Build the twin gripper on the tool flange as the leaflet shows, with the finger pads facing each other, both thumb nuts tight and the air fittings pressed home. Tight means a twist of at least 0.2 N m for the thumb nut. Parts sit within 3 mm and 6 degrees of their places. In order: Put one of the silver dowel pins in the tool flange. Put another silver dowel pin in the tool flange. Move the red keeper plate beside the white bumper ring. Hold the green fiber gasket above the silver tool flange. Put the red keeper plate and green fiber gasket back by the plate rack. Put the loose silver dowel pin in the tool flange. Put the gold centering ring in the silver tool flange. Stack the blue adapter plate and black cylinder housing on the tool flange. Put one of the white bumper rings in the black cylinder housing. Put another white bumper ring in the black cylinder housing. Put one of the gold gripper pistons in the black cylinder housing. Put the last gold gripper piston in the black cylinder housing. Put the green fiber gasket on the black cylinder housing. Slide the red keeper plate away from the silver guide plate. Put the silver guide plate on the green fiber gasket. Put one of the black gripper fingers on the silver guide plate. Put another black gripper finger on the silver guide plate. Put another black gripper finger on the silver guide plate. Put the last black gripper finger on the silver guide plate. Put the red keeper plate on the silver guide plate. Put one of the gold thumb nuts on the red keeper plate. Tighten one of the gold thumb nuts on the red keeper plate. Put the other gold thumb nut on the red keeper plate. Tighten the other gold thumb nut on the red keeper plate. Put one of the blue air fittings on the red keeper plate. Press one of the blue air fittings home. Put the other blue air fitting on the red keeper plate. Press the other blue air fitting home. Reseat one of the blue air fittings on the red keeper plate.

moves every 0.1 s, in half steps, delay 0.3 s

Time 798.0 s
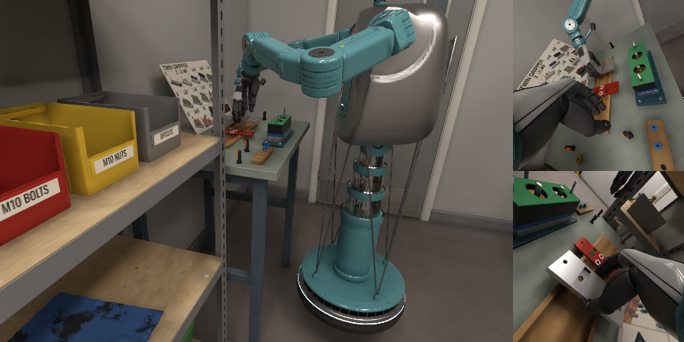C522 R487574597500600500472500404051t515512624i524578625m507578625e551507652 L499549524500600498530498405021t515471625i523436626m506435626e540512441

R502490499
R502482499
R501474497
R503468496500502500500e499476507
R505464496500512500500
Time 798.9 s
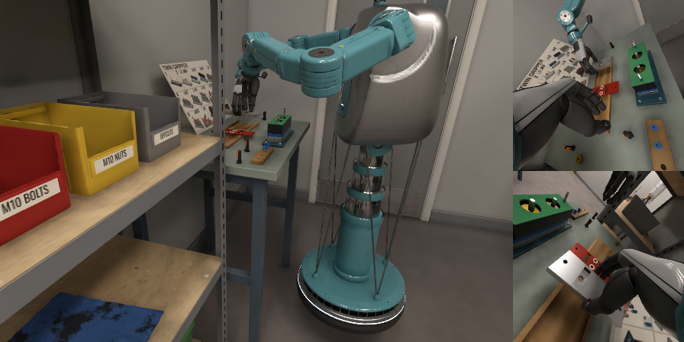C522 R488566596500600500466500406051t515512624i524578625m506578625e552501654 L499549524500600498530498405021t515471625i523436626m506435626e540512441

R515470486500528500500
R519472484499528498500t500516498e506460508
R521476483499528498500
R521478483500528500500
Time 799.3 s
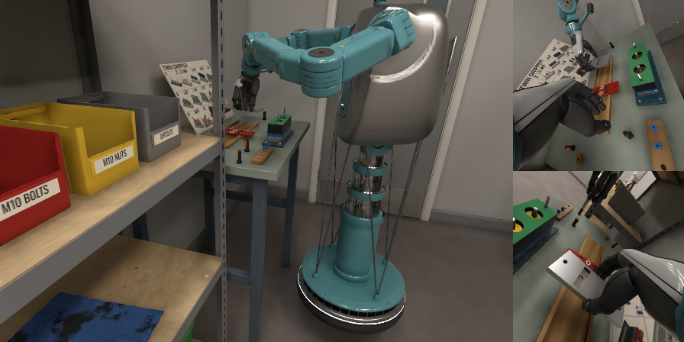C522 R491559593500600501445501416051t515512624i524578625m506578625e555493659 L499549524500600498530498405021t515471625i523436626m506435626e540512441

R523480482502528499500
R524480480501528497500
R523482478499528498500
R524484480500528500500
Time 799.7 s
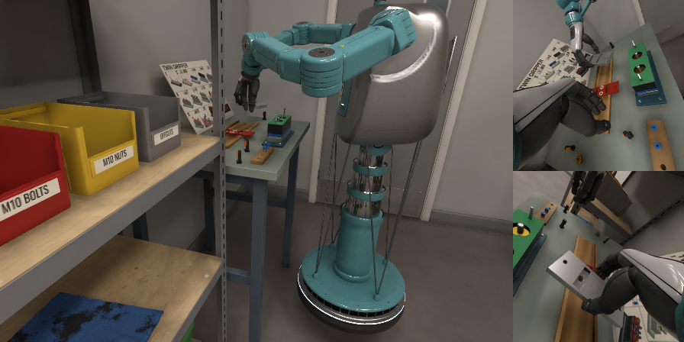C522 R495555590500600501431501428051t515512624i524578625m506578625e556487660 L499549524500600498530498405021t515471625i523436626m506435626e540512441

R525486479500528500500
R525488479500528500500
R525490479499528498500e487496486
R525490477499528498500 Le497496499
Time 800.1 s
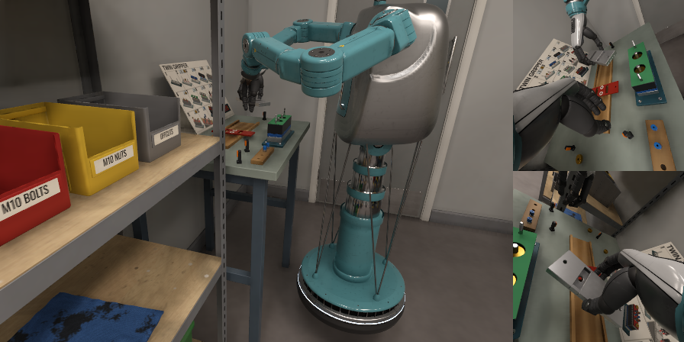C522 R500552586501600501417501444051t515512624i524578625m506578625e556485660 L499549524500600498530498405021t515471625i523436626m506435626e540512441

R525492477500530500500
R525490477500528500500
R527494478500528500500
R525494479500528500500
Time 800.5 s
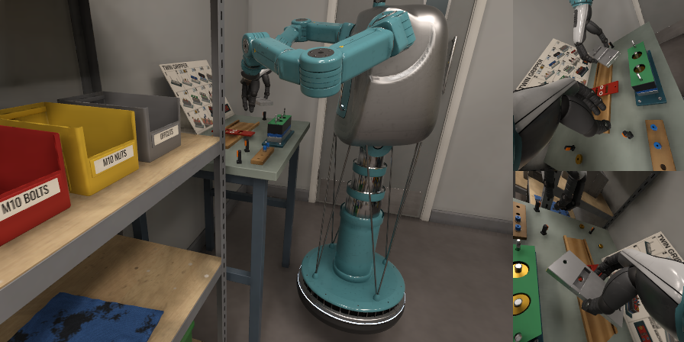C522 R505550581501600501407502463051t515512624i524578625m506578625e553484658 L499549524500600498530498405021t515471625i523436626m506435626e539512441

R527496478500528500500
R526496476502528499500
R526496476502528499500
R526498476500528500500
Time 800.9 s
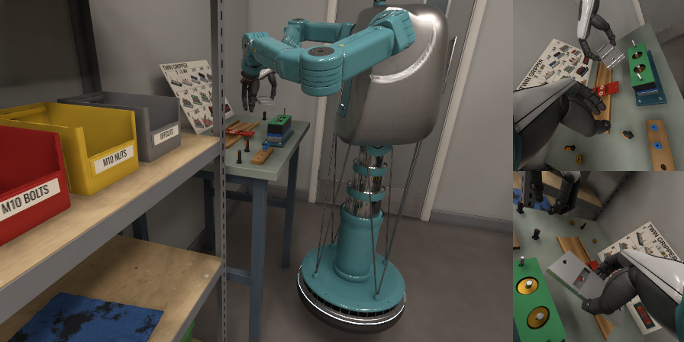C522 R511549577501600500401501484051t515512624i524578625m506578625e549484652 L499549524500600498530498405021t515471625i523436626m506435626e540512441

R527500478500528500500
R525502479502526499500
R525502477501526497500
R525502477499524498500e481504451
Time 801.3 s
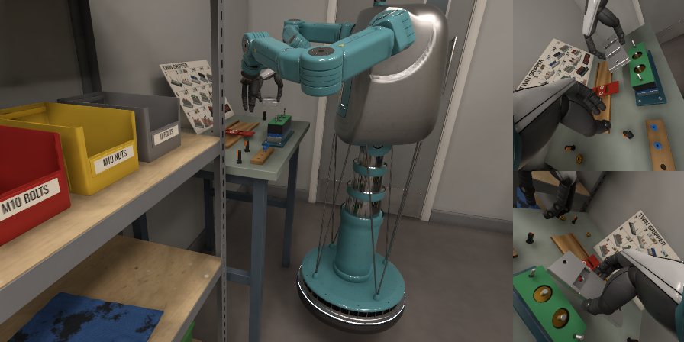C522 R517549571501600500400501505051t515512624i524578625m506578625e544485644 L499549524500600498530498405021t515471625i523436626m506435626e540512441

R525504477500520500500
R525506477
R524508480500504500500
R515510486
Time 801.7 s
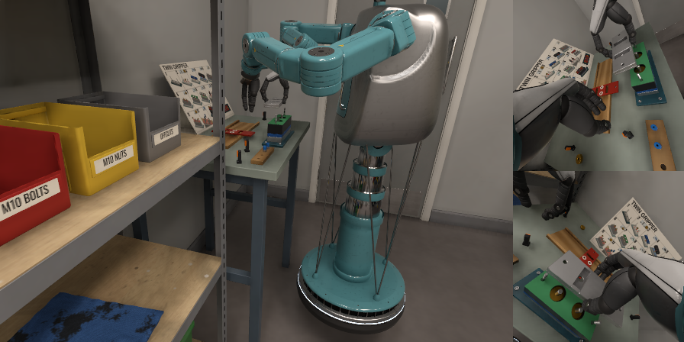C522 R522550567502600500403502524051t515512624i524578625m506578625e539487633 L499549524500600498530498405021t515471625i523436626m506435626e539512441

R509512491
hold
hold
hold
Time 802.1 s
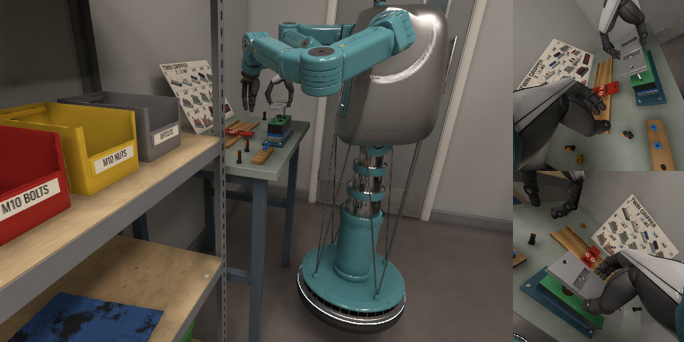C522 R526552563502600500404502528051t515512624i524578625m506578625e537490627 L499549524500600498530498405021t515471625i523436626m506435626e539512441

R501500502
R503502501501500502500
R504502503503502501500
R504504503503502501500
R501506502
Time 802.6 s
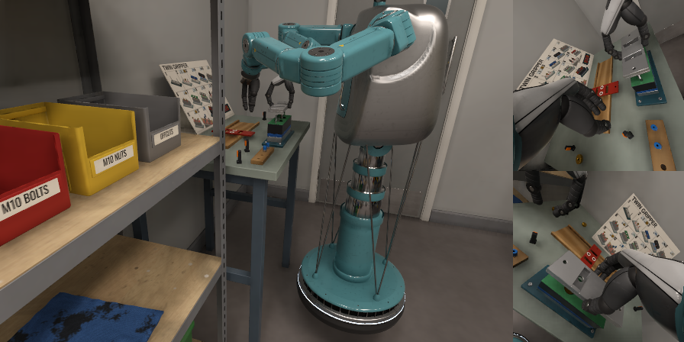C522 R527553563502600500404502527051t515512624i524578625m506578625e537490626 L499549524500600498530498405021t515471625i523436626m506435626e539512441

R501506502501500502500
R500504500
R500504500
hold
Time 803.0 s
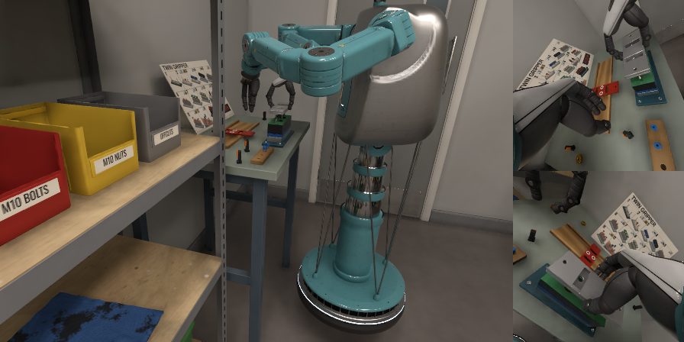C522 R527554563501600501404500528051t515512624i524578625m506578625e536491625 L499549524500600498530498405021t515471625i523436626m506435626e539512441

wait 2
R502498499
hold
R501500497
hold
R500502500
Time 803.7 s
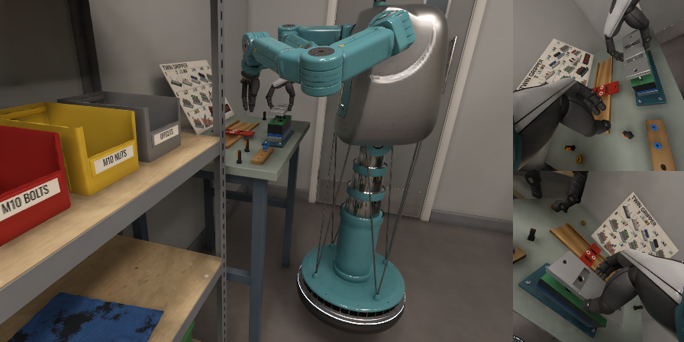C522 R527555563500600502404500528051t515512624i524578625m506578625e536492625 L499549524500600498530498405021t515471625i523436626m506435626e539512441

R500502500
R500504500
R500504500
R500504500
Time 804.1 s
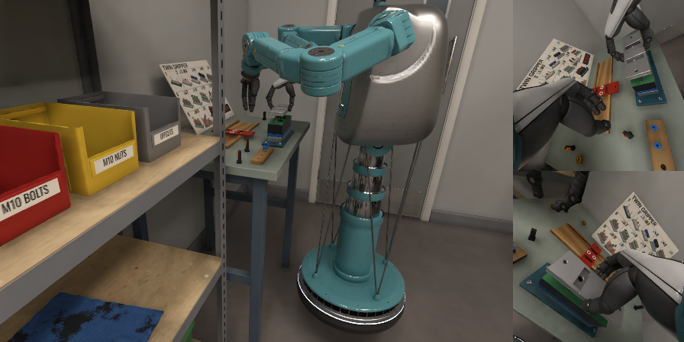C522 R527556563500600502404500528051t515512624i524578625m506578625e536492625 L499549524500600498530498405021t515471625i523436626m506435626e539512441

R500504500
R500506500
R500506500
R500506500
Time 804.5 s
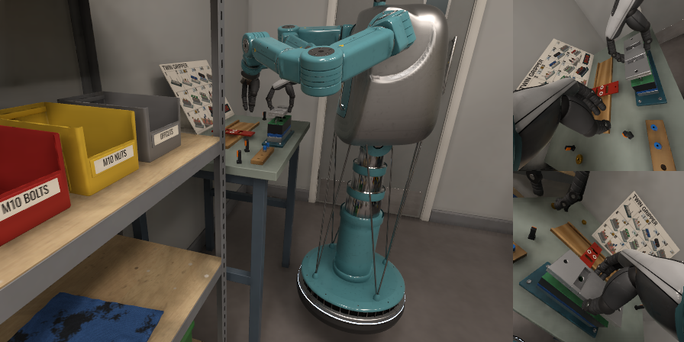C522 R527557563500600502404500528051t515512624i524578625m506578625e536493625 L499549524500600498530498405021t515471625i523436626m506435626e539512441

R500506500
Rt502516499i499493500m500491498
hold
hold
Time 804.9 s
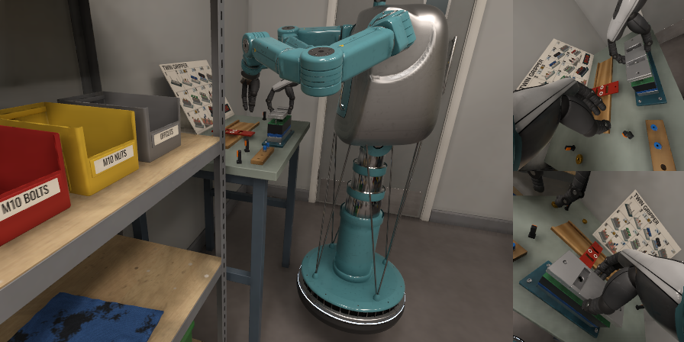C522 R527559563500600502404500528051t515512624i524578625m506578625e536494625 L499549524500600498530498405021t515471625i523436626m506435626e539512441

R501500497
R501502497
R499504498
R499504498t501515498m500492498
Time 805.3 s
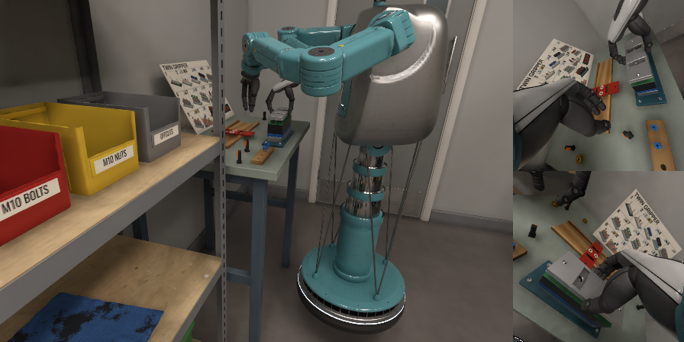C522 R527559563500600502404500528051t515512625i524578626m506578625e536495625 L499549524500600498530498405021t515471625i523436626m506435626e539512441

R501504497
R501504497
R499504498
R499504498
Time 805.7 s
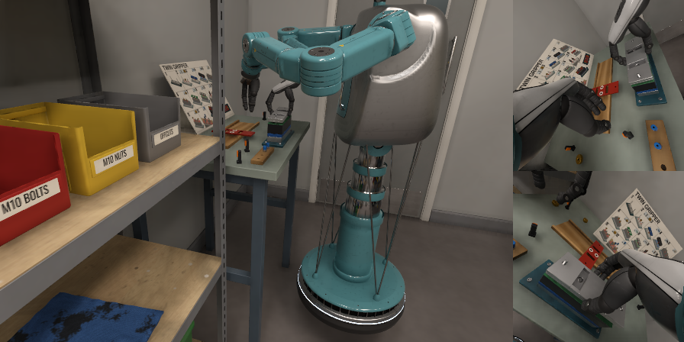C522 R527560563500600502404500528051t515512625i524578626m506578625e536495624 L499549524500600498530498405021t515471625i523436626m506435626e539512441

R501506497e501498497
R501508497
R501508497
R502510499
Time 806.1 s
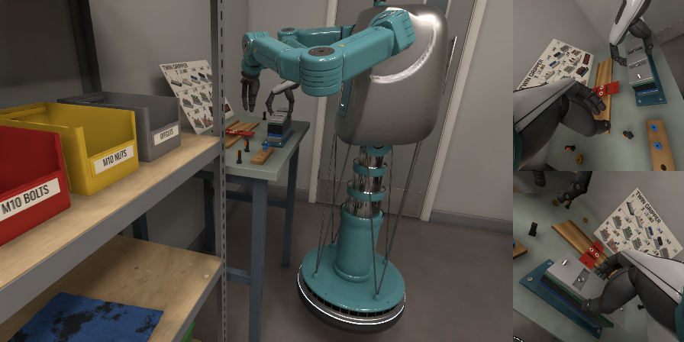C522 R527561563500600502404500528051t515512625i524578626m506578625e536496624 L499549524500600498530498405021t515471625i523436626m506435626e539512441

R500508500
R500504500
hold
hold
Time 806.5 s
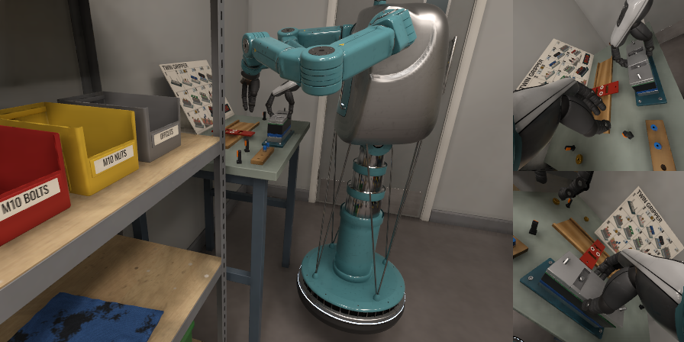C522 R527563563500600502404500528051t515512625i523578626m506578625e537496624 L499549524500600498530498405021t515471625i523436626m506435626e540511441

R502504499
R502506499t502512499i499495499m500493499
Rt501504500i500498500m500498500
Rt500499500i500501500m500501500
Rt500498500i500501500m500501500
Rt500498500i500502500m500502500
R500502500t500498500i500502500m500502500
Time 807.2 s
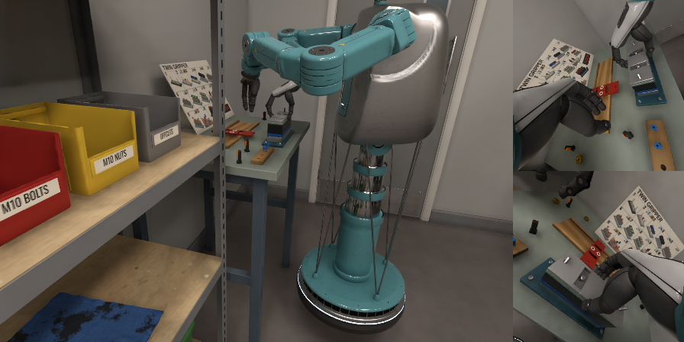C522 R527563563500600502404500528051t515512625i523579626m506579625e537497624 L499549524500600498530498405021t515471625i523436626m506435626e540511441

Rt500495500i500507500m500506500
Rt500494500i500509500m500509500
Ri500507500m500507500
hold
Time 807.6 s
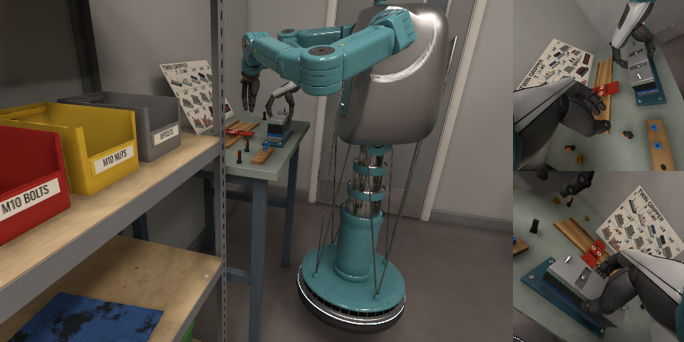C522 R527564563500600502404500528056t515510625i523581626m507581626e537497624 L499549524500600498530498405021t515471625i523436626m506435626e540511441

R500498500
R500492500
R500484500t500496500i500504500m500504500
R500470500t500494500i500507500m500507500
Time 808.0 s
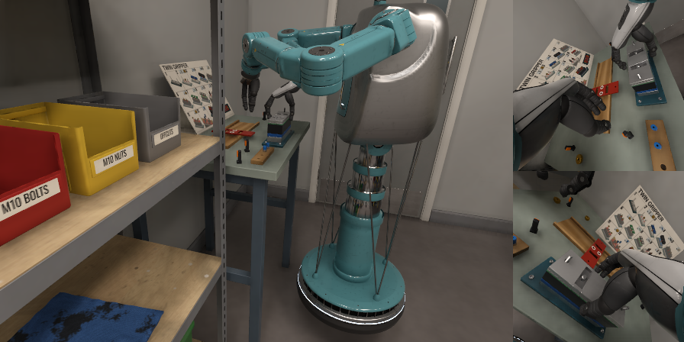C522 R527564563500600502404500528070t515504625i524589626m507589626e537497624 L499549524500600498530498405021t515471625i523436626m506435626e540511441

R499460503t500497500i500503500m500504500
R495456507t500494500i500506500m500507500e501468511
R492456515m500504500
R488464521t501491499i500508500m500509500
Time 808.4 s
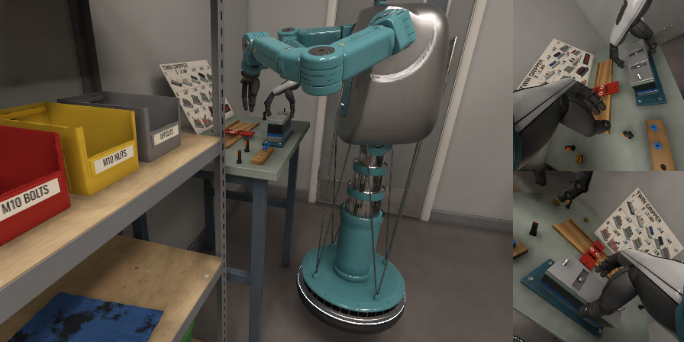C522 R527560563500600502404500528076t515501625i524593626m507592626e537495624 L499549524500600498530498405021t515471625i523436626m506435626e540511441

R489474523t501492498i500507498m500509499
R492488515i500506499
R496496506i500504499m500504500
Rt500498500
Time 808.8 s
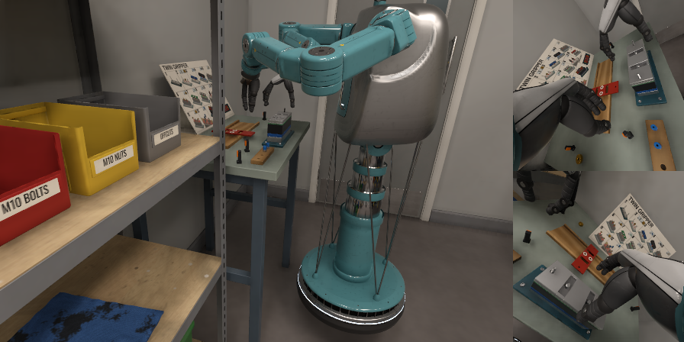C522 R526551566500600502404500528090t515494625i524600626m507599626e537489629 L499549524500600498530498405021t515471625i523436626m506435626e540512441

hold
hold
hold
hold
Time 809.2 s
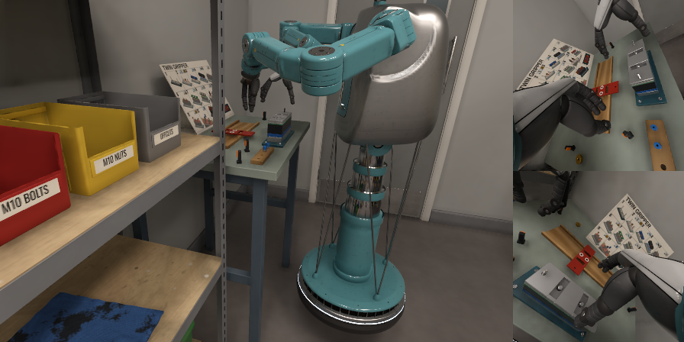C522 R525550568500600502404500528096t515488623i524606624m507607625e538488631 L499549524500600498530498405021t515471625i523436626m506435626e540512441

Ri499500500m499497500
Ri497500500m498476498
Ri494500500m498448480
Ri493500500m500445460
Rm501462457
Rm502485471
hold
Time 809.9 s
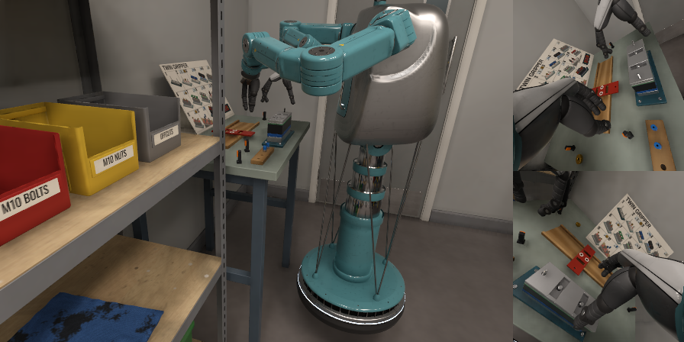C522 R525550568500600502404500528085t515488623i520606624m504569617e538488631 L499549524500600498530498405021t515471625i523436626m506435626e540512441

Rm500498493
Rm500500495
hold
hold
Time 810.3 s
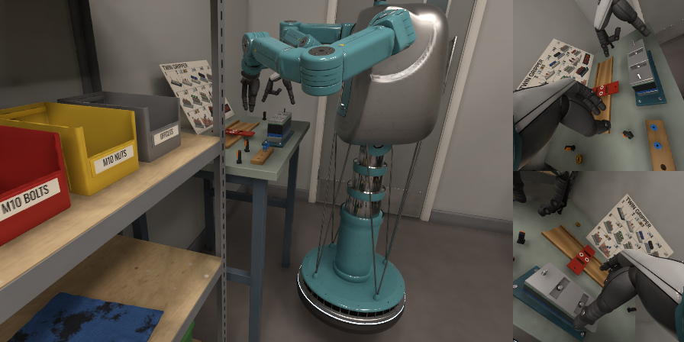C522 R525550568500600502404500528071t515487623i516604624m506544580e538488631 L499549524500600498530498405021t515471625i523436626m506435626e540512441

Rm500500499
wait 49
R500500513500496500500t499509501i499494501
R496498529500490500500t499515501i499488501
R493496546498484501500t500515501i500488501
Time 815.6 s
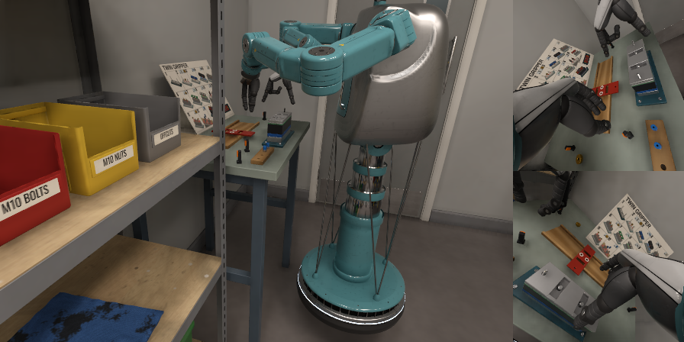C522 R525550568500600502404500528071t515488623i516604624m506544574e538488631 L499549524500600498530498405021t515471625i523436626m506435626e540512441

R493496559498480501500t500513500i500493499e539484581
R492498566500478500500t500513500i500493499
R492498566500478500500t500514500i500490500
R491498564500478500500t500513500i500488500
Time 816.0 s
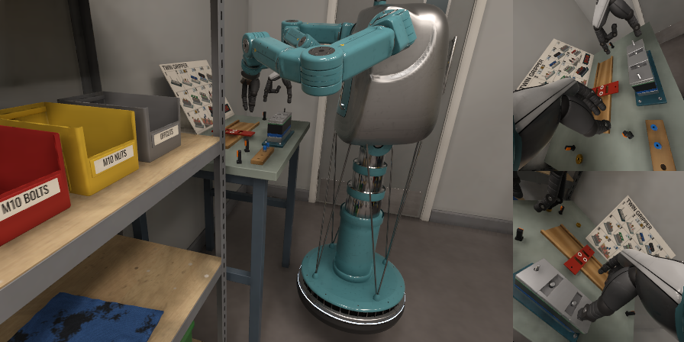C522 R524549574500600501402500521052t515501624i515592626m506544574e541487639 L499549524500600498530498405021t515471625i523436626m506435626e540512441

R491500564500478500500t500511500i500488500e572492576
R491504564499476498500t500509500i500489500
R493506563500476500500t500497500i500498500
R494508565500478500500t501505499i501492499m500500499
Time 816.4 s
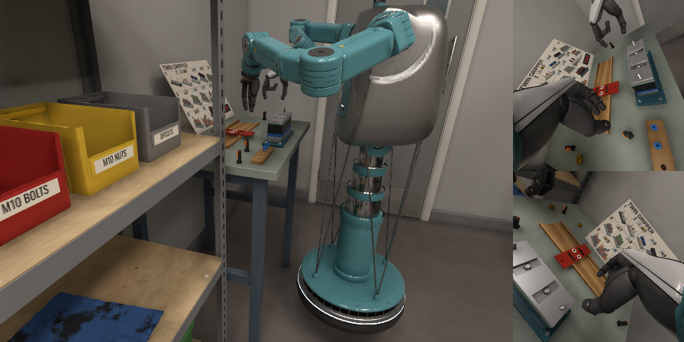C522 R522549588500600501400500505032t515516624i515582626m506544574e554485658 L499549524500600498530498405021t515471625i523436626m506435626e539512441

R491506564498478501500t501500500i500497500m500500501
R491506564498478501500t500504500i499495500m500500501
R494508565500478500500t500503500i499498500m500500501
R491512564500478500500t500508498i500491498m500500499
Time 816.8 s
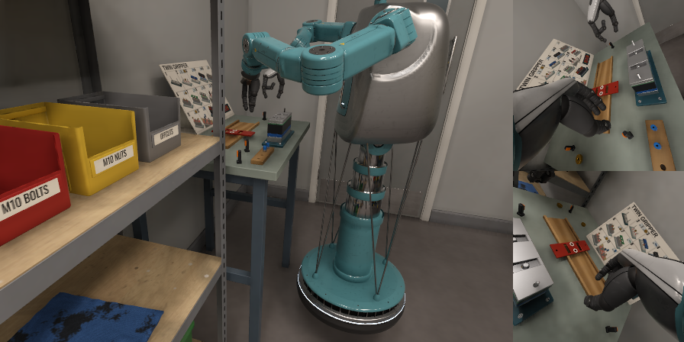C522 R520550604500600501401500485021t515522624i516572625m506543574e575485674 L499549524500600498530498405021t515471625i523436626m506435626e540511441

R490514562500478500500t500501500i500498500m500500499
R490516562500478500500t500504499i501495499
R492518562500476500500t501510498i502489497m500500497
R494520561500476500500t500499501i500502501m500500501
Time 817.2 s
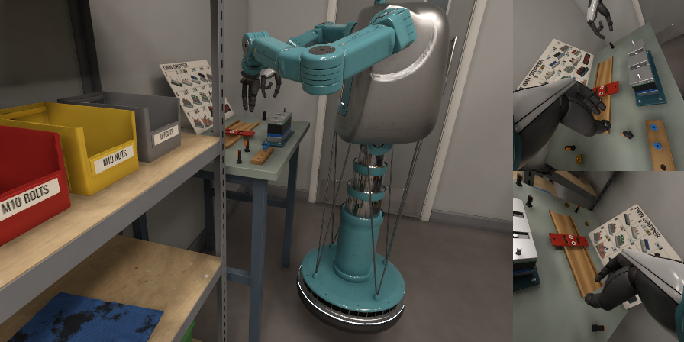C522 R518552616500600500404500471015t515526624i515568625m506543574e586486679 L499549524500600498530498405021t515471625i523436626m506435626e540511441

R495524560500478500500i499505501
R496532557500478500500
R494536552500476500500
R495544545500476500500
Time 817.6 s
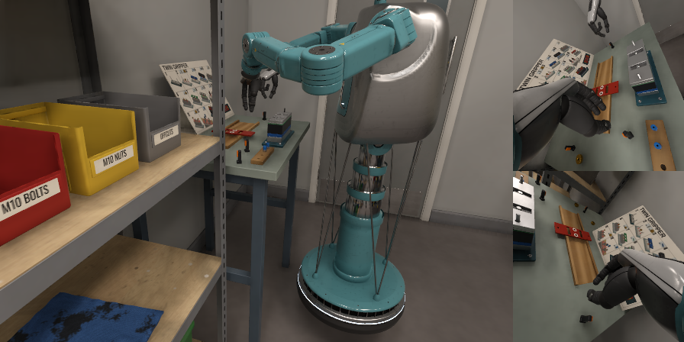C522 R516556629500600500411499455003t516533623i517559623m506543572e594487681 L499549524500600498530498405021t515471625i523436626m506435626e540511441

R497548535500478500500
R497544521500482500500
R500534509503486501500
R501518502503492501500
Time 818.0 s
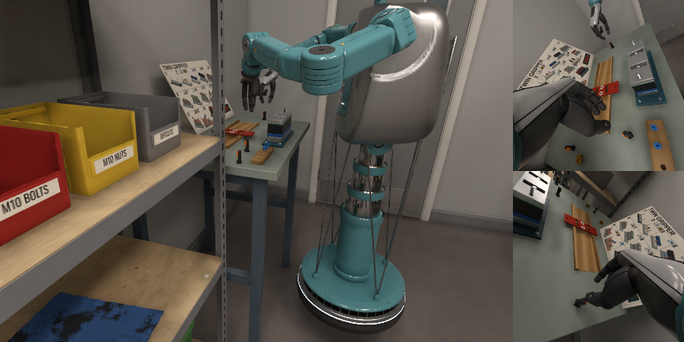C522 R515564641500600499420499440014t515526625i515567625m506543575e595489682 L499549524500600498530498405021t515471625i523436626m506435626e540511441

R500506500500498500500
hold
R500500500
hold
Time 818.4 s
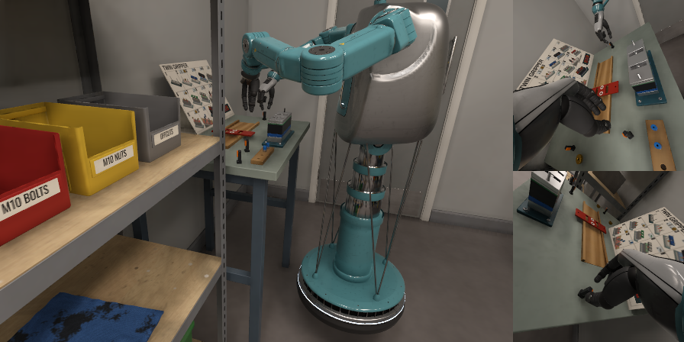C522 R515571643500600499427499432014t515526625i515567625m506543575e593492681 L499549524500600498530498405021t515471625i523436626m506435626e540511441

R497504499502498499500
R496508500
R497514499503498501500e488498499
R500520500
R498518501
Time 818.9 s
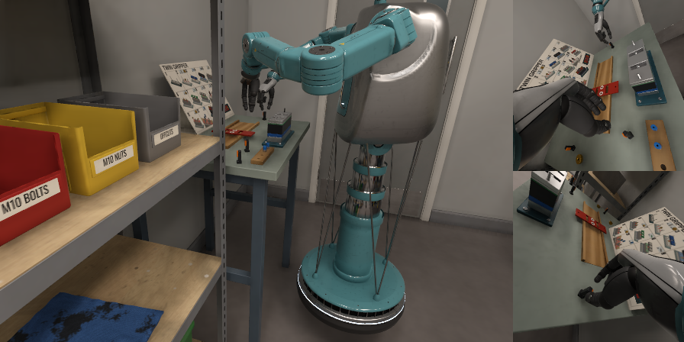C522 R515571643500600500427500432014t515526625i515567625m506543575e592492681 L499549524500600498530498405021t515471625i523436626m506435626e540511441

R499514503
R502510499
hold
R500502500
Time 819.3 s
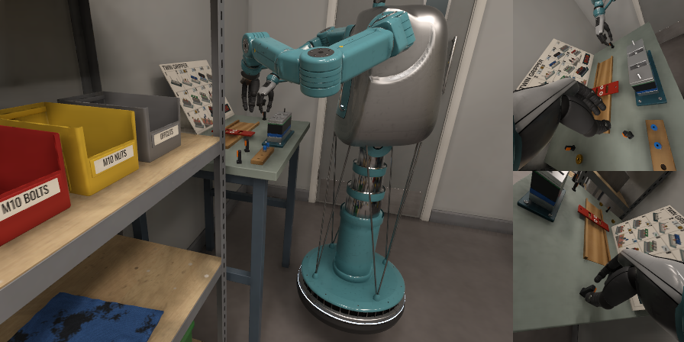C522 R514575644500600501427500431014t515526625i515567625m506543575e590492681 L499549524500600498530498405021t515471625i523436626m506435626e539512441

hold
hold
hold
Rt500507500i500496500
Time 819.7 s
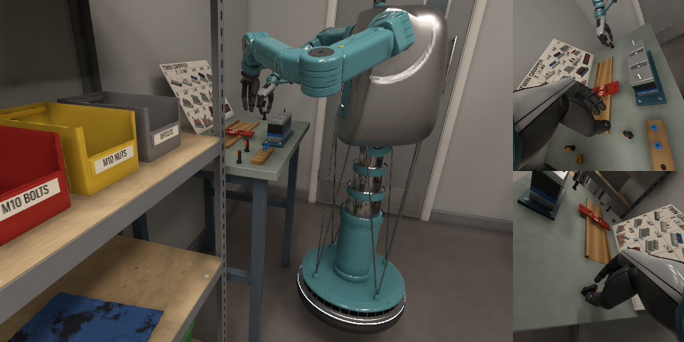C522 R515576644500600501427500431014t515526625i515567625m506543575e589493680 L499549524500600498530498405021t515471625i523436626m506435626e539512441

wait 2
Rt500505500i500496500
Rt500505500i500496500
Rt500505500i500496500
Rt500505500i501496500
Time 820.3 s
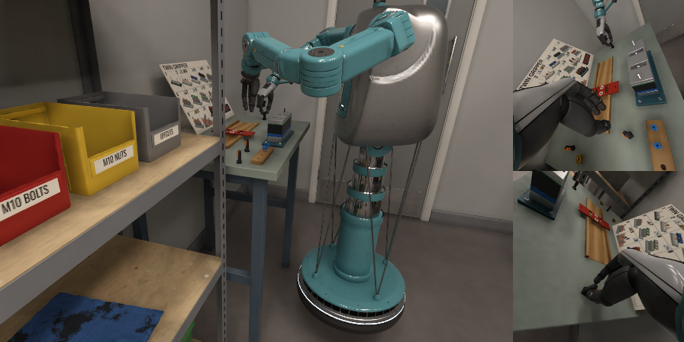C522 R515576644500600501427500431006t515532625i515564625m506543575e589493680 L499549524500600498530498405021t515471625i523436626m506435626e539512441

Rt500501499i500499500
Rt500505498i501495498m500500498
R500500500t500509497i501492497m500500497
Ri501491497
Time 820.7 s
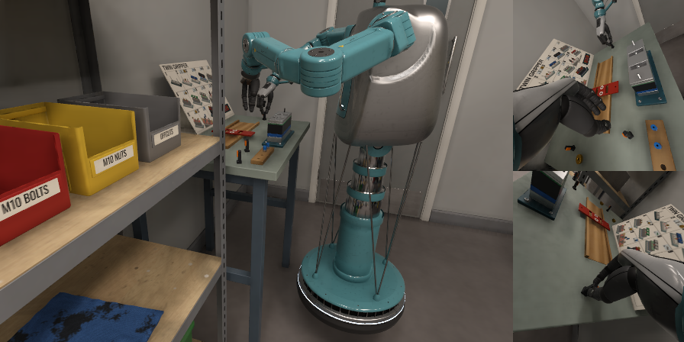C522 R515576644500600501427500431001t515536625i516561626m506543575e589493680 L499549524500600498530498405021t515471625i523436626m506435626e539512441

Rt501509497i501492498m500500497
Rm500500497
Rm500500497
Rm500500497
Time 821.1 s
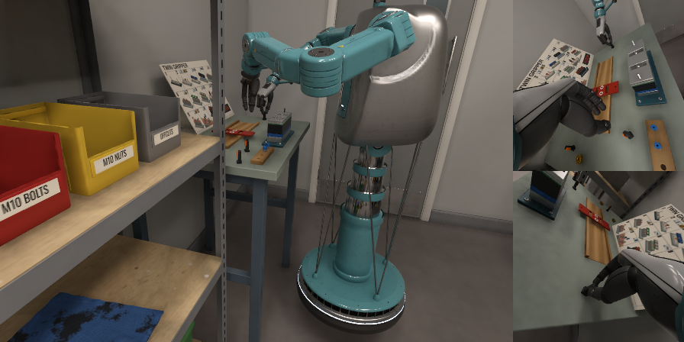C522 R515576644500600501427500431000t515537624i516560625m506543572e589493680 L499549524500600498530498405021t515471625i523436626m506435626e539512441

R500498500
R500494500m500500497
R500488500
R500484500m500500497
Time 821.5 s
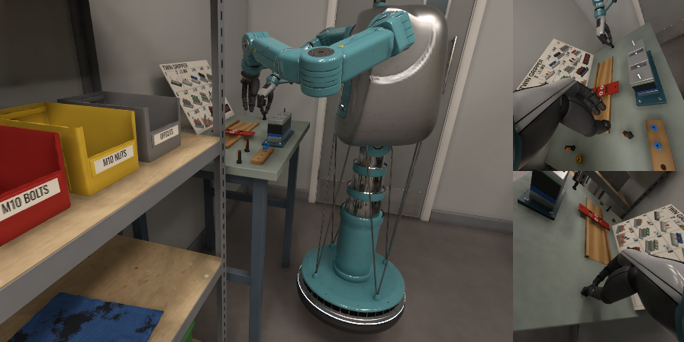C522 R514576644500600501427500431000t515537624i516560625m506544569e589493680 L499549524500600498530498405021t515471625i523436626m506435626e539512441

R500480500
R499474498m500500497
R499474498
R500476500
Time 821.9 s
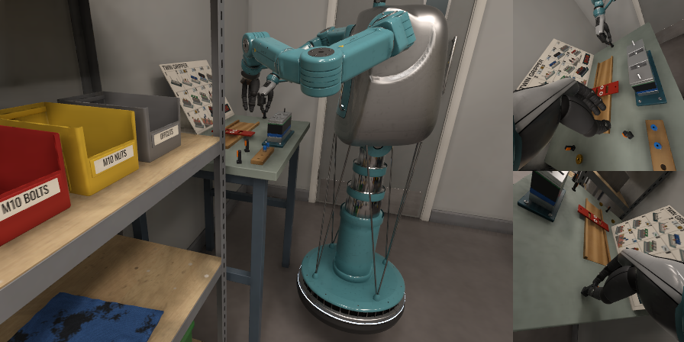C522 R515574644500600501427500431000t515537624i516560625m507544566e590492681 L499549524500600498530498405021t515471625i523436626m506435626e539512441

R500482500m500501499
R500492500
R500498500
hold
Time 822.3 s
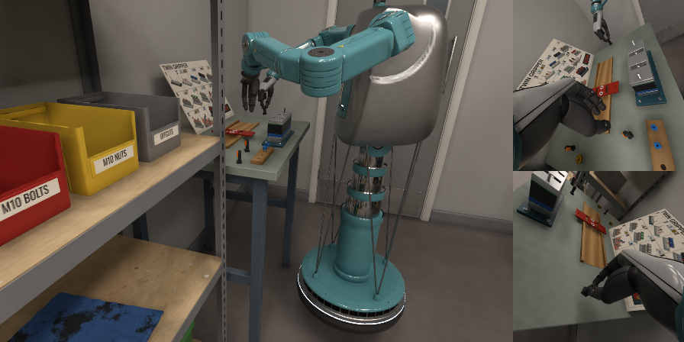C522 R514569644500600501427500431000t515537624i516560625m507544563e592491681 L499549524500600498530498405021t515471625i523436626m506435626e539512441

hold
R502486499499498498500
R503472496499496498500
R506458486500492500500
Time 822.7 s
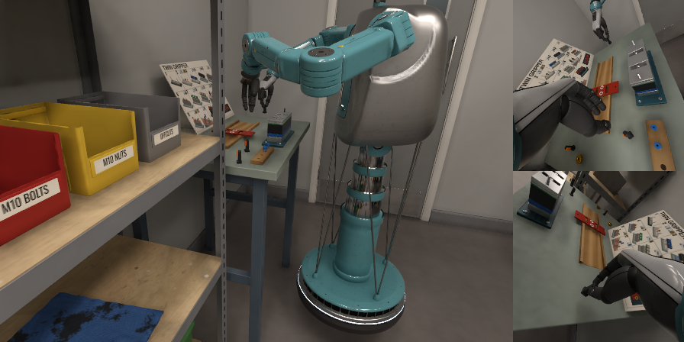C522 R514568643500600501427500431000t515537624i516560625m507545563e593491681 L499549524500600498530498405021t515471625i523436626m506435626e539512441

R511450472500490500500e510484502
R514452464500490500500
R517458456500488500500
R519464451500488500500
